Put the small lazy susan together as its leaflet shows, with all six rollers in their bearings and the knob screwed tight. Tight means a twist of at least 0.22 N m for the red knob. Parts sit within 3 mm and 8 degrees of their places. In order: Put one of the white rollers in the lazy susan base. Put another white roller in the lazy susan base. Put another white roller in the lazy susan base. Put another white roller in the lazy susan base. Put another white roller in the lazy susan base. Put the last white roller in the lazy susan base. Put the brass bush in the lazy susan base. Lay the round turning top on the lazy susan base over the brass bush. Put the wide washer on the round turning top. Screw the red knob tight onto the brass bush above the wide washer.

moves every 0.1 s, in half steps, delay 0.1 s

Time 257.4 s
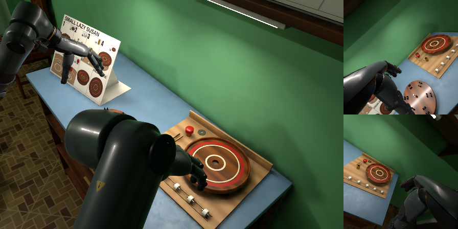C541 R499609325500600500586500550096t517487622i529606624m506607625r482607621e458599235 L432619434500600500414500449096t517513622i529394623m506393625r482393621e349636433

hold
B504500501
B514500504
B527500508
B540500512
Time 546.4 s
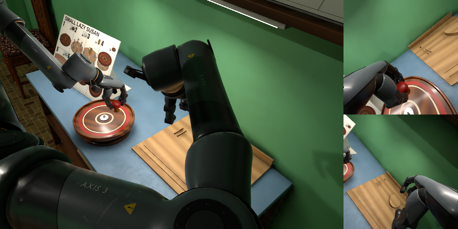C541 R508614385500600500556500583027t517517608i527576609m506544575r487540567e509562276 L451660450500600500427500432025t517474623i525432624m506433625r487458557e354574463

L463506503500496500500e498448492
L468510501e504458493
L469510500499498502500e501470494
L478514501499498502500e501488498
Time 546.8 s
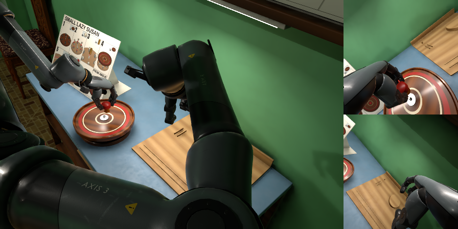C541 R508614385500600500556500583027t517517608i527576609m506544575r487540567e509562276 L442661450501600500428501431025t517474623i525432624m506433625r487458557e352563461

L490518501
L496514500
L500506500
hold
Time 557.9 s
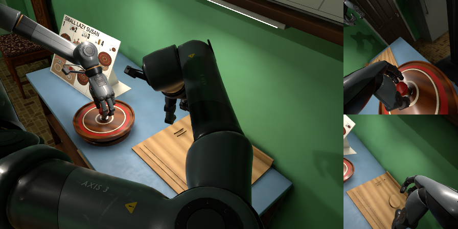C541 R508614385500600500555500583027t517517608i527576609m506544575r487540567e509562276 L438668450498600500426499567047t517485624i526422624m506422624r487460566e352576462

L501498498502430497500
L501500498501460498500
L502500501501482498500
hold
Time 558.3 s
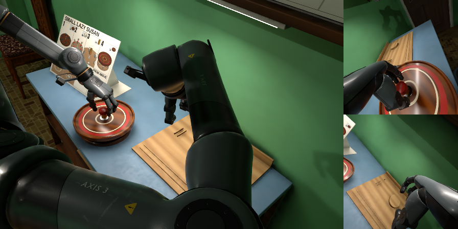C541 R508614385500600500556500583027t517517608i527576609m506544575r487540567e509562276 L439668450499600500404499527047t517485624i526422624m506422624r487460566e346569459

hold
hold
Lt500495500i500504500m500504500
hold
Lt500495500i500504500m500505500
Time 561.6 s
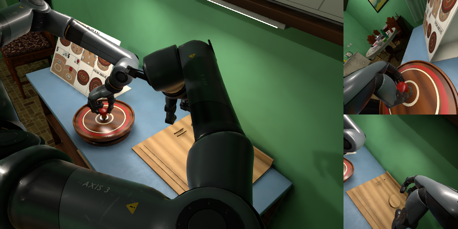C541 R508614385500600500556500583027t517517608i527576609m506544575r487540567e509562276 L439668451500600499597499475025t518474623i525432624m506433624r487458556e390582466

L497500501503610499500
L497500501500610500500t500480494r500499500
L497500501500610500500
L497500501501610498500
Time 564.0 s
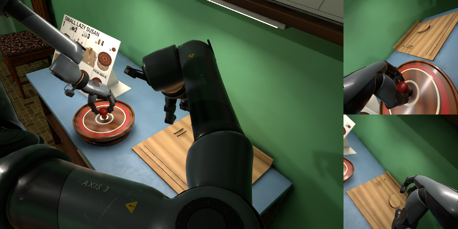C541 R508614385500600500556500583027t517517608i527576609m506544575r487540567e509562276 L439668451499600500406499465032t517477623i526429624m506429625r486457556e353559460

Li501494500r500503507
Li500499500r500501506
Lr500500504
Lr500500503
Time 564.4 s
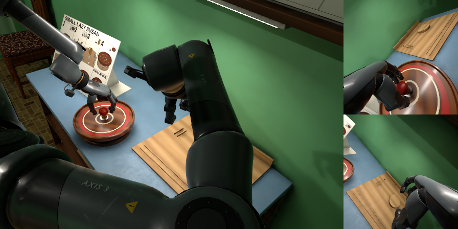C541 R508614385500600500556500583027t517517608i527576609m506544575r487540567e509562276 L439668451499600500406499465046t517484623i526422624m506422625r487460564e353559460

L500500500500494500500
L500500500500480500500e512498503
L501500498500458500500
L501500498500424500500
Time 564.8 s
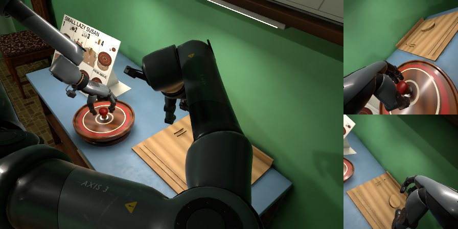C541 R508614385500600500555500583027t517517608i527576609m506544575r487540567e509562276 L439668451499600500411499455046t517485623i526422624m506422625r487460566e354559461

L501500498500400500500
L503500499502390501500
L503500499502388501500e608540523
L501500498502390501500
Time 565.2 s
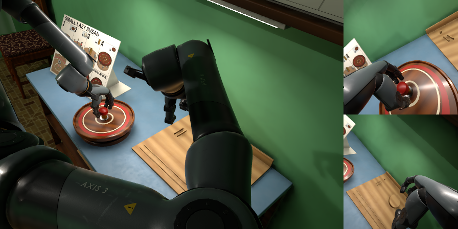C541 R508614385500600500556500583027t517517608i527576609m506544575r487540567e509562276 L439668451500600499464499407046t517485623i526422624m506422625r487460567e367564465

L501500498502390501500
L501500498501390503500
L500500500499390502500
L500500500499388502500e543536496
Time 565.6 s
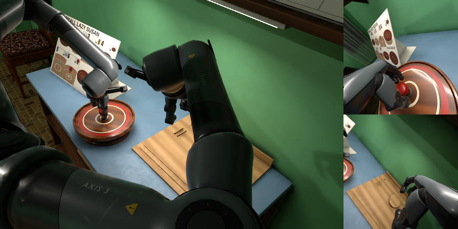C541 R508614385500600500556500583027t517517608i527576609m506544575r487540567e509562276 L439668451501600500544500410046t517485623i526422624m506422625r487460567e385573467

L498500499499388502500
L500500500500390500500
L500502500500390500500
L497502501498390499500
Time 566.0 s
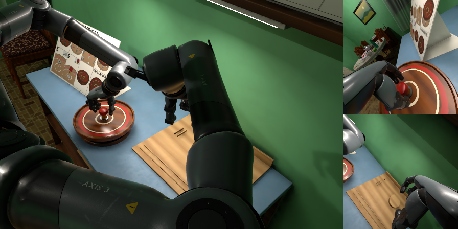C541 R508614385500600500556500583027t517517608i527576609m506544575r487540567e509562276 L439668451500600501598500482046t517485623i526422624m506422625r487460567e391583466

L497500501498390499500
L498500503498392499500
L496500502498392499500
L497502501498392499500e442504502
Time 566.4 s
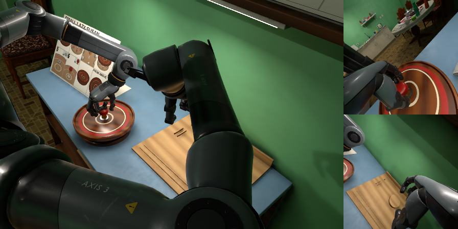C541 R508614385500600500556500583027t517517608i527576609m506544575r487540567e509562276 L439668451500600500586500552046t517485623i526422624m506422625r487460567e386586467

L497502501500390500500
L498500499501388498500
L498500499499390497500
L498500499499390497500
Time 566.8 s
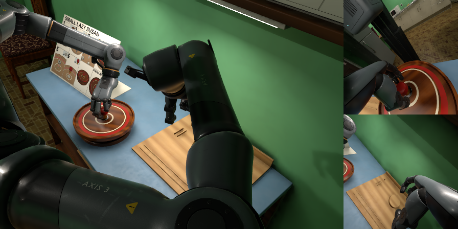C541 R508614385500600500556500583027t517517608i527576609m506544575r487540567e509562276 L439668451499600501520499598046t517485623i526422624m506422625r487460567e372586466

L498500499499390497500
L500498500501390498500
L500498500501390498500
L499500497501390498500
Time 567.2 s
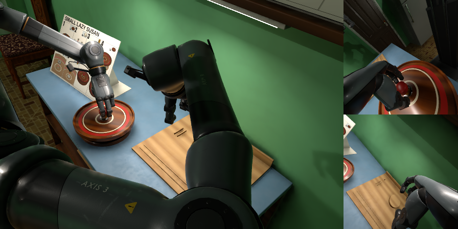C541 R508614385500600500556500583027t517517608i527576609m506544575r487540567e509562276 L439668451498600500441499581046t517485623i526422624m506422625r487460567e355580463

L499498497502402497500
L500498500502430497500
L500500500499458497500
hold
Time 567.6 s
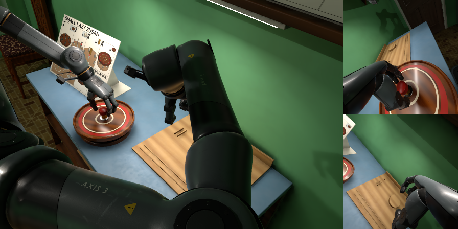C541 R508614385500600500556500583027t517517608i527576609m506544575r487540567e509562276 L439668451499600500405499531046t517485623i526422624m506422625r487460567e346571459

L501500498501496498500
hold
hold
Lt500495500i500504500m500504500
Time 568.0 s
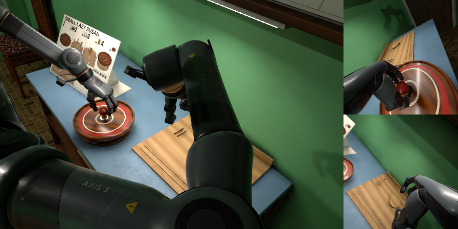C541 R508614385500600500556500583027t517517608i527576609m506544575r487540567e509562276 L439668451500600500404500526046t517485623i526422624m506422625r487460567e345570458

Lm500505500
Lt500495500i500505500m500505500
Lt500496500i500504500m500505500
Lt500496500i500504500m500505500
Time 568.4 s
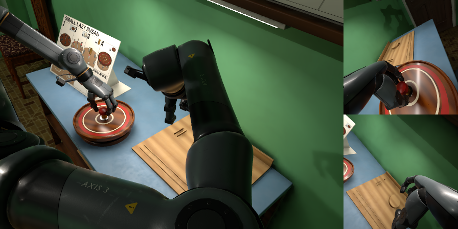C541 R508614385500600500556500583027t517517608i527576609m506544575r487540567e509562276 L439668451500600500404500526036t517480624i526427624m506427625r487460567e345570458

Lt500496500i500504500m500505500
Lt500496500i500504500m500505500
Lt500496500i500499500m500501500
Lt500501500i500500501m500501500
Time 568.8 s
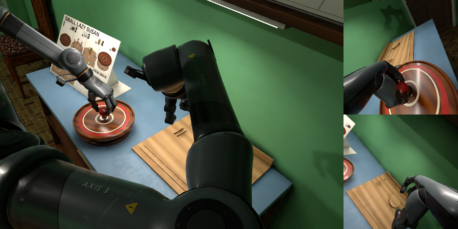C541 R508614385500600500556500583027t517517608i527576609m506544575r487540567e509562276 L439668451500600500404500527028t517476624i526430625m506432625r487460567e345570458

Lt500494498i500503499m500504498r500500499
Lt501486496i499508498m500508497r500500497
Lt501483496i499509498m500510497
L500500500500506500500m500509497r500500497
L499500502500520500500t501483496i499509498m500510497r500500497
L499500502500544500500r500500497
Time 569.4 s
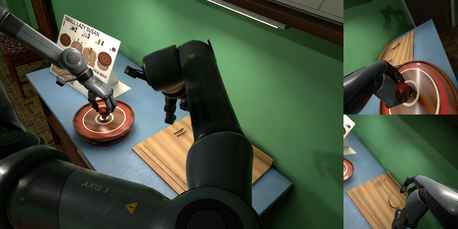C541 R508614385500600500556500583027t517517608i527576609m506544575r487540567e509562276 L439668451500600500404500528025t517474623i525431625m506432625r487460563e345570458

L499500502500576500500t501482495i499510497r500500497e530526516
L501500503500600500500m500511496r500500497
L502500501500610500500
L502500501502608501500r500499498
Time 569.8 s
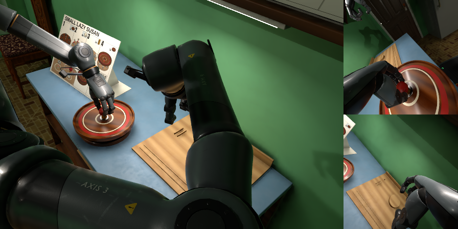C541 R508614385500600500556500583027t517517608i527576609m506544575r487540567e509562276 L439668451500600500431500572025t517473623i525431624m506432625r487460560e351576462

L500500500502608501500
L500500500502612501500
L501500498501610503500r500499499
L501500498501610503500
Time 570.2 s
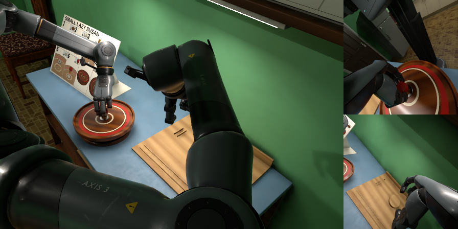C541 R508614385500600500556500583027t517517608i527576609m506544575r487540567e509562276 L439668451501600500516500599025t517473623i525432624m506432625r487459558e371586466

L501500498502610501500
L499500497502610501500
L499500497502610501500
L498500499502610501500t502481494r500499499e548480499
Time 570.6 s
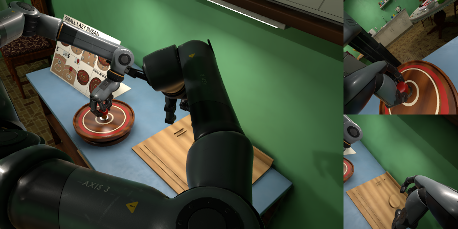C541 R508614385500600500556500583027t517517608i527576609m506544575r487540567e509562276 L439668451501600499577500563025t517474623i525432624m506433625r487458557e382587467

L498500499503612499500
L498500499503610499500
L498500499500608500500
L498500499500610500500
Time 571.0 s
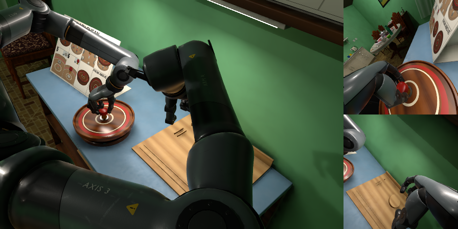C541 R508614385500600500556500583027t517517608i527576609m506544575r487540567e509562276 L439668451501600500599499485025t517474623i525432624m506433624r486457556e390583466

L498500499500610500500
L498500499500610500500
L497500501501610498500
L497500501501610498500
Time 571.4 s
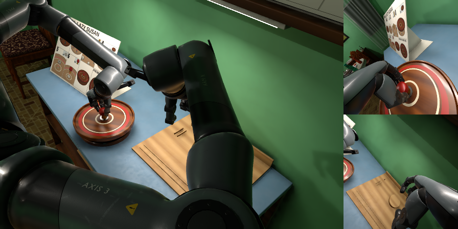C541 R508614385500600500556500583027t517517608i527576609m506544575r487540567e509562276 L439668451500600499556499417025t517474623i525432624m506433624r486457556e388577467

L497502501500608500500e434452499
L497502501500610500500
L497500501498610499500
L497500501498610499500
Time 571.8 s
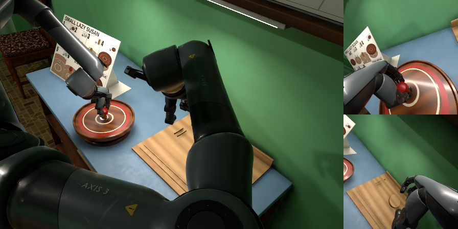C541 R508614385500600500556500583027t517517608i527576609m506544575r487540567e509562276 L439669451499600500477500403025t518474623i525433624m506434624r486457556e374567467

L497502501498610499500
L497500501498598499500
L497500501499570497500
L499500502498542496500
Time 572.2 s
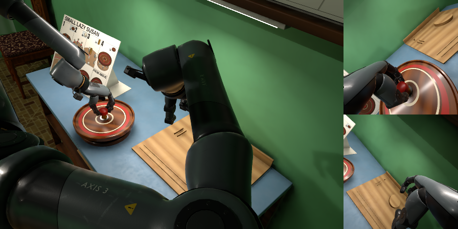C541 R508614385500600500555500583027t517517608i527576609m506544575r487540567e509562276 L439668451498600501415499448025t518474623i525432624m506433624r486457556e356561461

L499500502497518498500
L500500500498504499500
hold
hold
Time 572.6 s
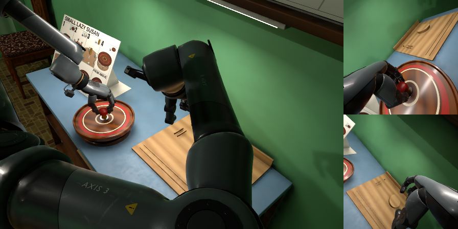C541 R508614385500600500556500583027t517517608i527576609m506544575r487540567e509562276 L439668451500600501406500465024t518474623i525432624m506433624r486457556e353560460

Lt500488497i500505499m500506498
Lt500498500i500501500m500501500
Lt500501500i500499500m500499500
Lt500501500i500499500m500499500
Lt500502500i500498500m500498500
Lt500502500i500497500m500497500
Lt500508500i501492500m500491500r500501503
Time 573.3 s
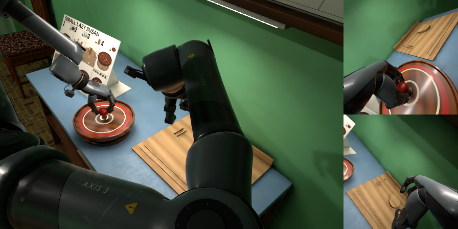C541 R508614385500600500556500583027t517517608i527576609m506544575r487540567e509562276 L439668451500600500406500465030t518477623i526430624m506431625r486457556e353560460

Lt499508500i501492500m500491500r500502506
L500500500i500495500r500502507
Lm500498500r500502506
Lr500501505
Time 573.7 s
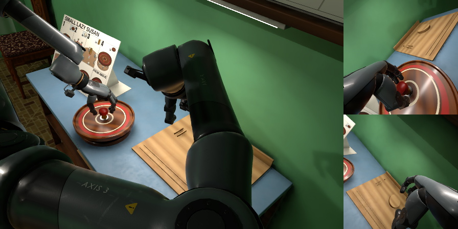C541 R508614385500600500556500583027t517517608i527576609m506544575r487540567e509562276 L439669451500600500406500465046t517484623i526422624m506422625r487460563e353560460

Lr500500503
L500500500500494500500
L500500500500480500500
L501500498500458500500e522504509
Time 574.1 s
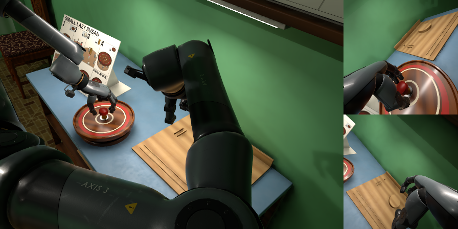C541 R508614385500600500556500583027t517517608i527576609m506544575r487540567e509562276 L439669451500600500408500461046t517485623i526422624m506422625r487460566e353560460

L501500498500426500500
L503498499500400500500
L503500499502390501500
L503500499502388501500e607536525
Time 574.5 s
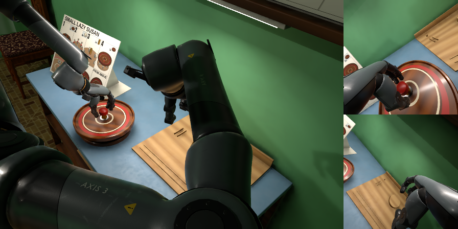C541 R508614385500600500556500583027t517517608i527576609m506544575r487540567e509562276 L439669451500600499445499416046t517485623i526422624m506422625r487460566e362563464

L503500499502388501500
L502498501501388503500
L500500500499390502500
L500500500499390502500
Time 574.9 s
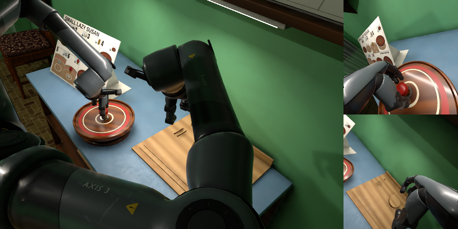C541 R508614385500600500556500583027t517517608i527576609m506544575r487540567e509562276 L440668451501600499525499403046t517485623i526422624m506422625r487460566e382571467

L498500499499390502500
L500500500499390502500
L500500500499390502500
L499500502500390500500
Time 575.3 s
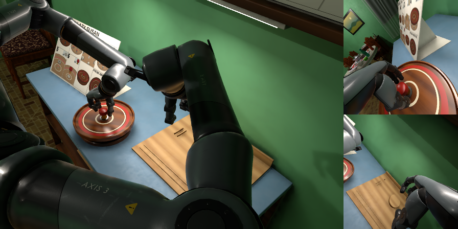C541 R508614385500600500556500583027t517517608i527576609m506544575r487540567e509562276 L439668451500600500588499453046t517485623i526422624m506422625r487460566e390580467

L499502502500390500500
L497502501500392500500e478518501
L497502501500390500500
L497500501498390499500
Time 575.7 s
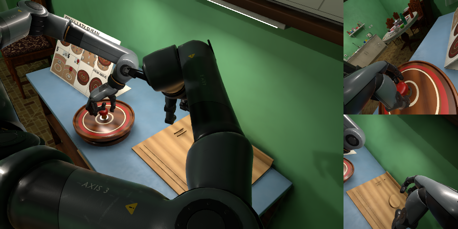C541 R508614385500600500556500583027t517517608i527576609m506544575r487540567e509562276 L439669451500600500594500533046t517485623i526422624m506422625r487460566e388586466

L498500499498392499500
L497500501501392498500
L497502501501392498500
L497500501499392497500
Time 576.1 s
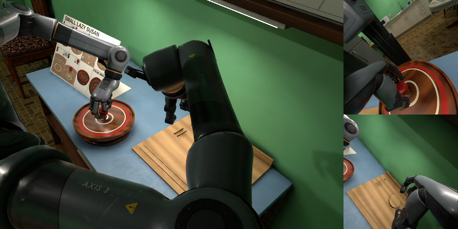C541 R508614385500600500556500583027t517517608i527576609m506544575r487540567e509562276 L439669451499600501539500592046t517485623i526422624m506422625r487460566e376588467

L498500499499390497500
L498500499501390498500e418460484
L498498499501390498500
L498498499501390498500
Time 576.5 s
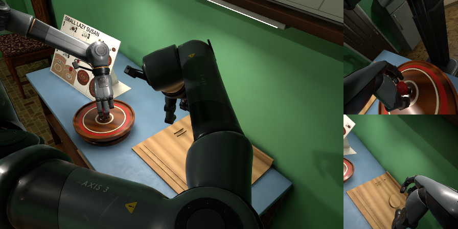C541 R508614385500600500556500583027t517517608i527576609m506544575r487540567e509562276 L439669451499600501459499591046t517485623i526422624m506422625r487460566e359583464

L499500497501390498500
L501498498500402496500
L500498500500430496500
L498500499501460498500
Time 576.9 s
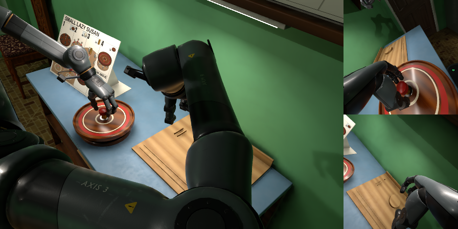C541 R508614385500600500556500583027t517517608i527576609m506544575r487540567e509562276 L439668451499600499407499538046t517485623i526422624m506422625r487460566e346572459

L501500498501482498500
hold
hold
hold
Lt500496500i500504500m500505500
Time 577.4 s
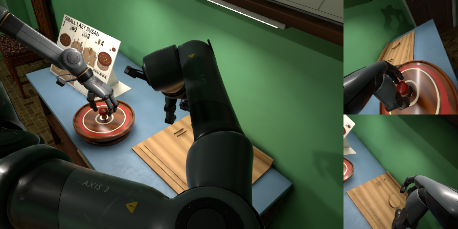C541 R508614385500600500556500583027t517517608i527576609m506544575r487540567e509562276 L439669451500600500403500526046t517485623i526422624m506422625r487460566e345570458

Lt500495500
Li500504500m500505500
Lt500496500i500504500m500505500
Lt500497500i500504500m500505500
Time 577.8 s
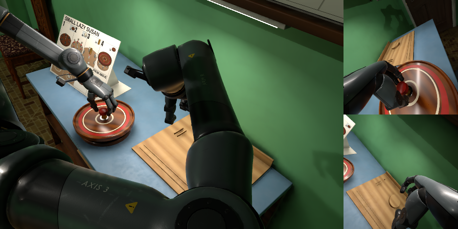C541 R508614385500600500556500583027t517517608i527576609m506544575r487540567e509562276 L439669451500600500404500526036t517480623i526427624m506428625r487460566e345570458

Lt500497500i500504500m500505500
Lt500496500i500504500m500505500
Li500504500m500501500
Lt500496500i500499500
